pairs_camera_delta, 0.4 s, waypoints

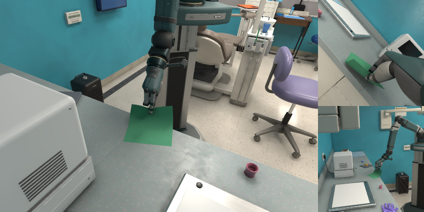R -26 11 670, -10 89 44, -29 39 -87, 0, tips 13 41 125, 16 54 126, 6 45 63. Camera 450, 4 -82 -58

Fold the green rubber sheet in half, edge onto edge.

position x=-2 y=-2 z=-12 rotation rx=+17.3 ry=+5.0 rz=-4.4 thumb thumb_x=+4 thumb_y=+16 thumb_z=-5 index index_x=+3 index_y=-18 index_z=-7 middle middle_x=+0 middle_y=-1 middle_z=+1
